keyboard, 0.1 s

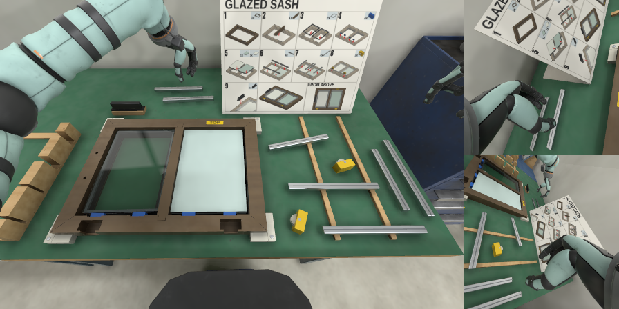R 397 231 268, 0 100 0, -72 0 69, 25, tips 13 13 104, 13 65 106, 5 37 62. L -128 308 481, -12 99 -9, -47 -14 -87, 30, tips 13 -18 105, 18 -60 105, 3 -61 105. Base. Camera 431, 0 83 56, 100 0 0

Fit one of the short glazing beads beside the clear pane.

L> a11 f1 w14 i1 q3 l1
